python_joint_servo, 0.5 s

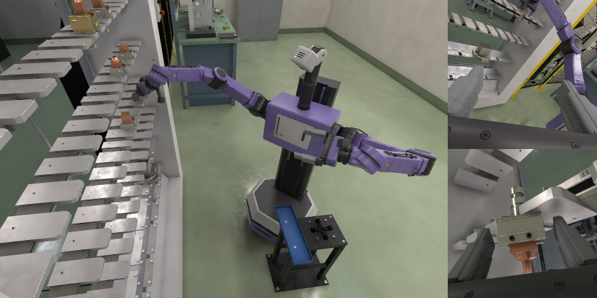R joints 145 42 36 49 41 114 -148, 544 -642 1129, 7 -74 -67, 100 9 0, 76. L joints 136 71 72 105 14 -67 162, 444 150 1157, 7 -99 -14, -91 -12 39, 94. Torso joints 567. Camera 1131 328 1706, -59 -46 -66, -61 79 0
right.servo_j([2.531, 0.736, 0.630, 0.856, 0.716, 1.981, -2.576])
right.gripper.move(0.076)
left.servo_j([2.368, 1.247, 1.249, 1.839, 0.248, -1.171, 2.833])
left.gripper.move(0.094)
torso.move(0.567)

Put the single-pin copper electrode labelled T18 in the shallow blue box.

right.servo_j([2.524, 0.727, 0.629, 0.840, 0.719, 1.985, -2.579])
right.gripper.move(0.042)
